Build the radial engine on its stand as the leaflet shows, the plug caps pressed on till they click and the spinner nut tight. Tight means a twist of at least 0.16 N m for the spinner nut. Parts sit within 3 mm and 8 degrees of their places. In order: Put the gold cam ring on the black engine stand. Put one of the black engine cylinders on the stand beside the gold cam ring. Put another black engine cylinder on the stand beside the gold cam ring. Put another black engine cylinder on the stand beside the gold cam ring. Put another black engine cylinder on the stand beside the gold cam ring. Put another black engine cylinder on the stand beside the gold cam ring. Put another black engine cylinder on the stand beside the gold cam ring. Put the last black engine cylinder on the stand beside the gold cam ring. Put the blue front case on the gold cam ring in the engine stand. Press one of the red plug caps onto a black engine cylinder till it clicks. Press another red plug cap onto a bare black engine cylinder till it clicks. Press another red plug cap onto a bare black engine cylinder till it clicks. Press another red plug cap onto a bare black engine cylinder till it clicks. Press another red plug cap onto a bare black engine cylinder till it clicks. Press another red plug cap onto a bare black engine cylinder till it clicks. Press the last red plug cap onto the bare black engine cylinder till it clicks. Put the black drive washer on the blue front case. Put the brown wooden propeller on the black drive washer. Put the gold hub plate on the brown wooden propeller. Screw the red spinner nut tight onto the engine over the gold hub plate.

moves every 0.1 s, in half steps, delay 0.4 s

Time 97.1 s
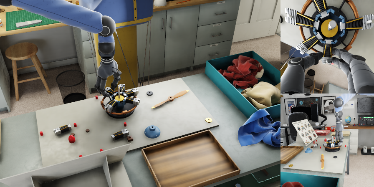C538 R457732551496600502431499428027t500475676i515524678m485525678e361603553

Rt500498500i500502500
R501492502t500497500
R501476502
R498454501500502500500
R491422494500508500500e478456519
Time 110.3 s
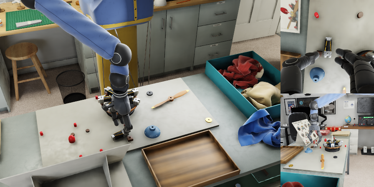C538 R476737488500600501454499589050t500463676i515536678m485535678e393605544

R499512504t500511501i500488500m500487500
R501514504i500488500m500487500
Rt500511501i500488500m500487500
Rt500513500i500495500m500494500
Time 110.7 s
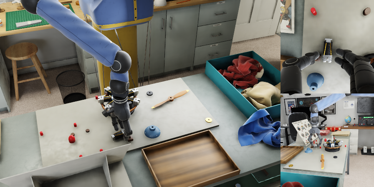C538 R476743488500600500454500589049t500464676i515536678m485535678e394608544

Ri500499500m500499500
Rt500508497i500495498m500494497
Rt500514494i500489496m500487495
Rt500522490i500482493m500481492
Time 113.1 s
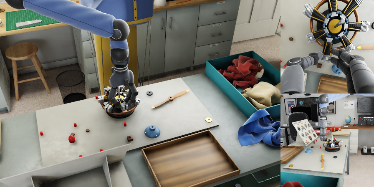C538 R476723517502600497591499542023t500475675i515520677m485520678e377603548

hold
hold
hold
R503492503496490493500
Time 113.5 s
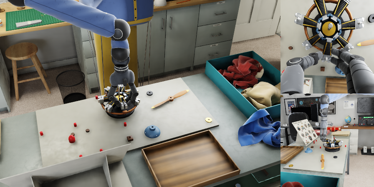C538 R476724518502600497594499534023t500475675i515520677m485520678e379600548

R505490503491482487500
R503496503492488492500
R502504501497496497500
R504506499
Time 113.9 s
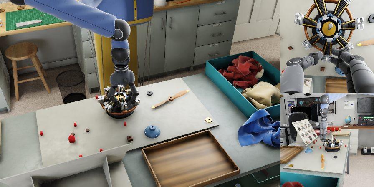C538 R476724518504600497593498537023t500475675i515520677m485520678e377600548

R504506501
R501506502
R499506504
R498506506
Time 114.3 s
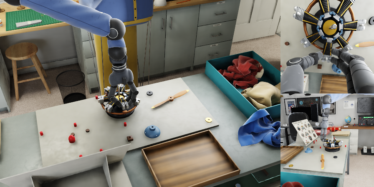C538 R477725518508599494590495543023t500475675i515519676m485520678e374601549

R500504506
R501502502
R501502502
hold
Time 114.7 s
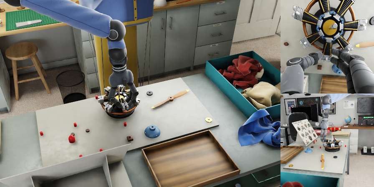C538 R477726518508600494590495543023t500475675i515519676m485520678e373602549

hold
hold
R502504501498500499500
R502510501497500497500
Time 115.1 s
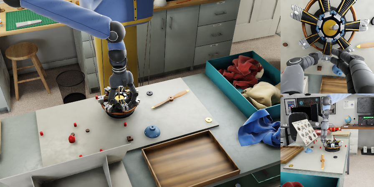C538 R477727518508599494590496543023t500475675i515519676m485520678e373603549

R502512501
R502510501498500499500t500516494i500488496m500484493
R502506501t500506498i500496499m500494498
R501504502t500499500i500501500m500501500
Rt500498500i500502500m500502500
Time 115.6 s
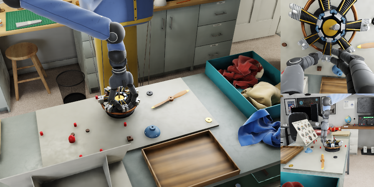C538 R477729518509599493590495543023t500475675i515519676m485520678e372605549

R499500502t500498500i500503500m500503500
hold
hold
Rt500501500
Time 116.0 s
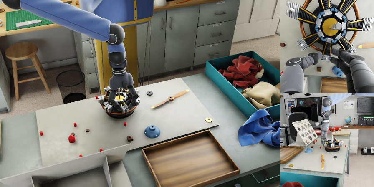C538 R477730518509599492590495543026t500472676i515520676m485521678e373605549

Rt500503500
R501494504
R501480504e499488502
R503462503
R508436500
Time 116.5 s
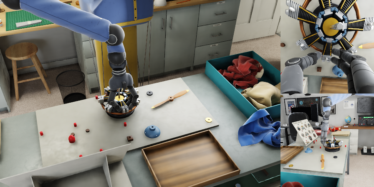C538 R477730518509599492590495543029t500471676i515523676m485523678e373605549

R514420495t500497500i500505501m500506500
R529438483503500503500t500493500i500509501m500509500e534468497
R548470467505500505500t500493501e568482485
R569506452505500505500i500506501m500505500e596504476
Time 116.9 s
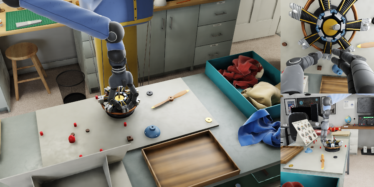C538 R477725518509599492590495543027t500474676i515523676m485524678e372600550

R580532441505500505500
R583546438506500508500t500499500
R578548440504500507500
R567542452503500505500
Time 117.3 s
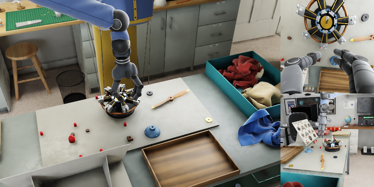C538 R485715512507600494590496543041t500467676i515531677m485532678e385596547

R551534464501500502500e585528494
R533526478499500502500e559522497
R515520490
R504514499
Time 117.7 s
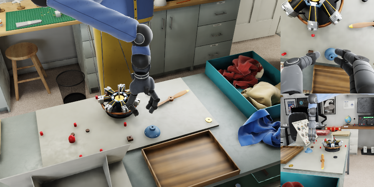C538 R502725498502600500590498543044t500466676i515533678m485533678e411604543

R501506502
R501502502
hold
hold
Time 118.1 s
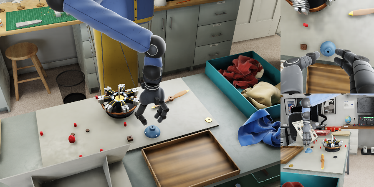C538 R508731494500600501590499543044t500466676i515533678m485533678e419607543

hold
R501514502
R504532501
R503536503
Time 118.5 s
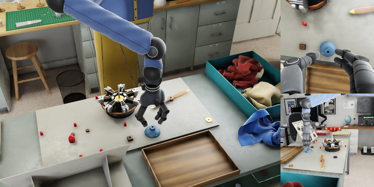C538 R509732494501600501590499543044t500466676i515533678m485533678e419607543

R503530503t500504500i500496500m500496500
R501516502t500511500i500488500m500488500
R499506502t500511500m500488500
Rt500512500i500488500m500488500
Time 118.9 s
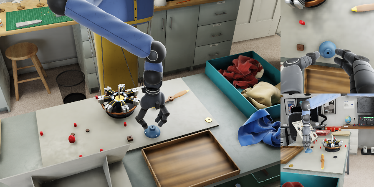C538 R509738494501600501590499543044t500466676i515533678m485533678e420611542

Rt500502499i500498499m500498499
Rt500509496i500492497m500493497
Rt500518492i500486495m500488495
Rt500523490i500482493m500484494
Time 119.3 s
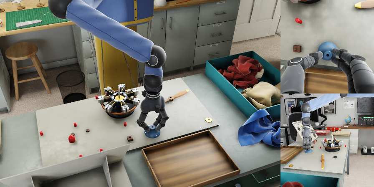C538 R509741494501600501590499543023t500477677i515522678m485521678e421613542

R501498504
Rt500522491i500482494m500486495
R501496502i500482493
R499488504
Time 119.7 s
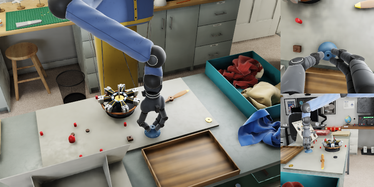C538 R509740493501600501590499543016t500480675i515520677m485517676e420613542

R494464509i500481493
R487436517e482462504
R471414540500502500500e453448506
R452406564501502498500e421444510
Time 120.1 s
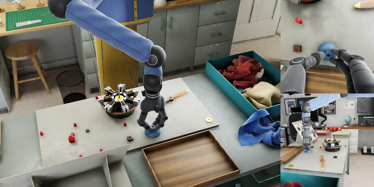C538 R509740494501600501590499543015t500481675i515520677m485517676e420612542

R434410575
R426418582502500499500
R422424582504502499500
R422426582504502499500e400464527
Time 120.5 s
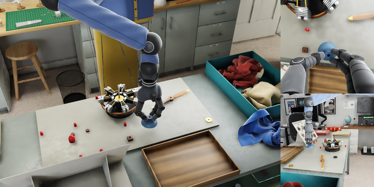C538 R502724501502600500591499542015t500481675i515520677m485517677e407601544

R424428583e407464531
R428432582504500499500e410468534
R437454572e429460535
R449476559e448464530
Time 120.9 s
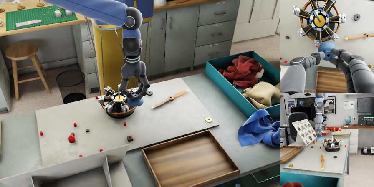C538 R485707519504600500591497541015t500481675i515520677m485517677e383592549

R469500537e469492514
R487514517e485510502
R498514506e495512497
R501506504502500501500e499508498
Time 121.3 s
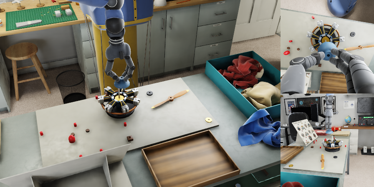C538 R471697534505600501591495541015t500481675i515520677m485517677e367583556

R501500504
hold
hold
hold
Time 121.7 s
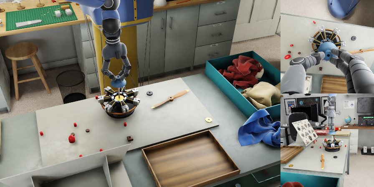C538 R469701536504600502591495541015t500481675i515520677m485517677e365584557

hold
R499502502501500498500
R499508502501502496500
R499508502
R501504502501500498500
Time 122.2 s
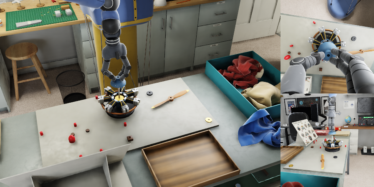C538 R469701536504600502591495541015t500481675i515520677m485517677e365584557

R503504505
R501504504
R501504502
R501504502
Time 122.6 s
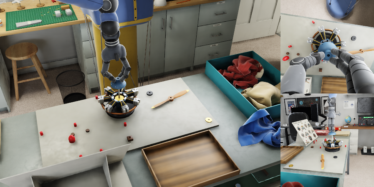C538 R469703536506600503591493540015t500481675i515520677m485517677e363586557

R501502504
hold
hold
hold
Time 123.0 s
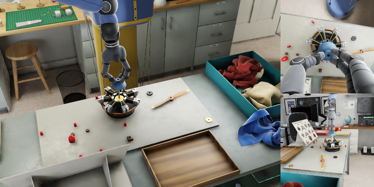C538 R469704536507600503591493540015t500481675i515520677m485517677e363587556

R501514502
R501536502
R501556502e507530489
R501562502
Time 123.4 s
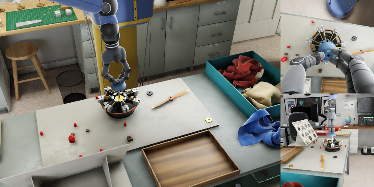C538 R469705536507600503591493540015t500481675i515520677m485517677e363588556

R501550502498500499500
R501532502
R501514502
Rt500515494i500485495m500488496
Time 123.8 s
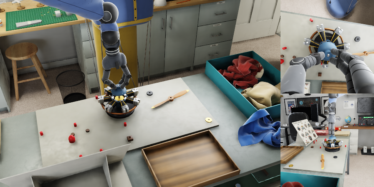C538 R469716536506600503591493541015t500481675i515520677m485517677e365593554

Rt500505498i500495499m500496499
R501496502t500499500i500501500m500501500
Rt500498500i500502500m500502500
R501494504t500497500i500503500m500503500
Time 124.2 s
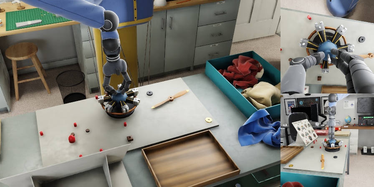C538 R469721536507600503591493541015t500481675i515520677m485517677e365596553

Rt500497500i500504500m500504500
Rt500491500i500508500m500511500
Rm500509501
Rt500494501
R502494501
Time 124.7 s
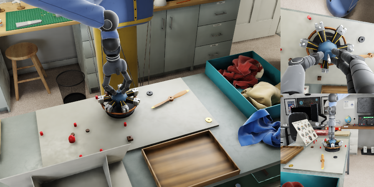C538 R469721536507600503591493541023t500477676i515523678m485521677e365596553

R502482501m500501500
R502462499500502500500m500501500
R505432489499506502500e495464509
R509408473499514502500t500505500i500496500m500496500e506454510
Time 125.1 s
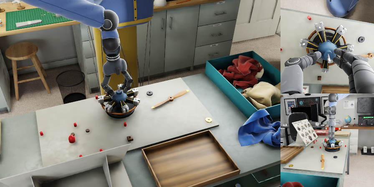C538 R469720536507600503591493541039t500469677i515530678m485529678e365596553

R520414448499528502500i500495500m500495500e524460502
R528440420501540504500t500506500i500495500m500495500e544476491
R532474405501544504500t500504500i500495500m500495500e561496481
R530510405498544506500t500506498i500496499m500496499e563516475
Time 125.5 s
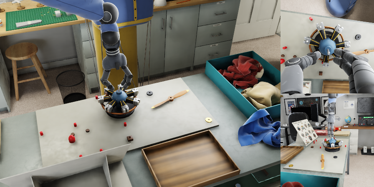C538 R470707533507600502593493535038t500470677i515530678m485529678e365589555

R521550423499538504500t500501500i500498500m500498500e555538473
R512582447497528503500e542554474
R507602473496516501500e529566477
R506606491e520568480
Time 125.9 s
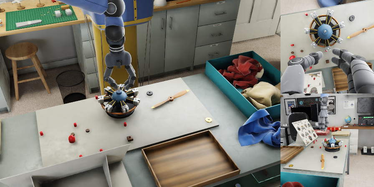C538 R476701513504600501600496504024t500476676i515523678m485523678e377586552

R502596499498502499500e514560485
R499578502e507550489
R499552504e504536493
R499528504
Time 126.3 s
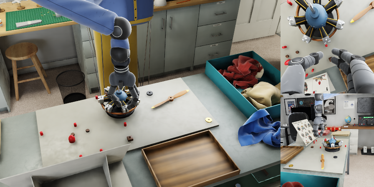C538 R478722505503600501599497490024t500476677i515523678m485523678e384598547

R501516504
R501508504
hold
hold
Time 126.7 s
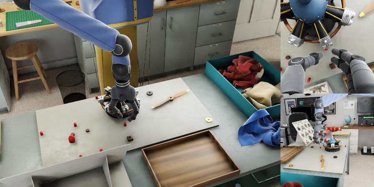C538 R478735505503600501599497490024t500476677i515523678m485523678e386605545

hold
R498518501
R494536500
R494540500
R500532500t500504500i500496500m500496500
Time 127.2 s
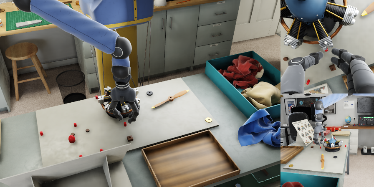C538 R478736505503600500599497490024t500476677i515523678m485523678e386606545

R501518502t500505500i500495500m500495500
R501506504t500505500i500495500m500495500
Rt500505500i500495500m500495500
Rt500505500i500495500m500495500
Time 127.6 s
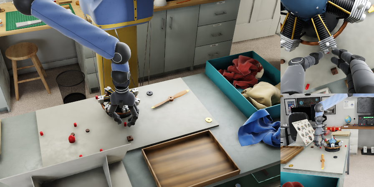C538 R477744504503600500599497490024t500476677i515523678m485523678e386612545

Rt500505500i500495500m500495500
Rt500505500i500495500m500495500
Rt500501500i500499500m500495500
Rt500499500m500495500
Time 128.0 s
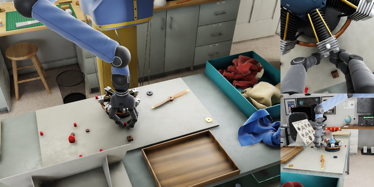C538 R477746504503600500599497490011t500483677i515517678m485516678e386612544

Rt500502499i500498499m500499500
R501492502t500506498i500495498m500499499
R501484502t500507497m500499498
R502464501t500506498i500494498e501478502
